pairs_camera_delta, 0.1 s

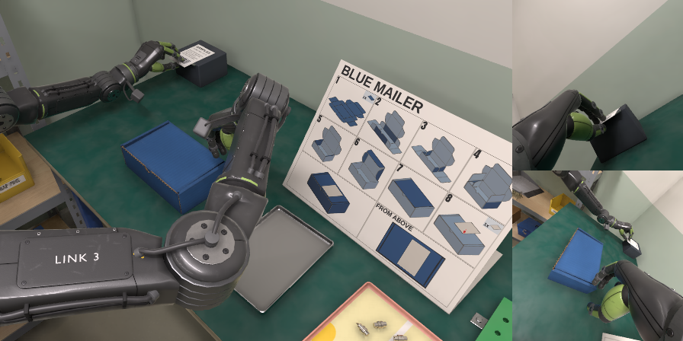R -60 -26 869, -1 72 70, -56 -58 59, 33, tips 14 23 124, 24 71 125, 6 71 125, -10 40 66, -22 39 60. L -226 -314 1247, 61 -6 79, -35 87 34, 2, tips 15 -38 126, 24 -55 127, 6 -55 126, -10 -40 66, -21 -39 59. Base. Camera 1506, 0 -73 -69

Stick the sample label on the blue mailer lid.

R: position x=+0 y=+0 z=+1 rotation rx=-0.1 ry=+0.0 rz=+0.0 grip=-1 thumb thumb_x=+0 thumb_y=+0 thumb_z=+0 index index_x=+0 index_y=-1 index_z=+0 middle middle_x=+0 middle_y=-1 middle_z=+0 ring ring_x=+0 ring_y=+1 ring_z=-1 little little_x=+0 little_y=+0 little_z=+0 | L: position x=+0 y=+0 z=+1 rotation rx=-0.1 ry=-0.1 rz=+0.0 grip=-2 thumb thumb_x=+1 thumb_y=-12 thumb_z=-5 index index_x=-2 index_y=+6 index_z=-3 middle middle_x=-1 middle_y=+5 middle_z=-3 ring ring_x=+0 ring_y=-1 ring_z=-2 little little_x=+0 little_y=+0 little_z=-2 | base forward=+0 left=+0 turn_left=+0.0
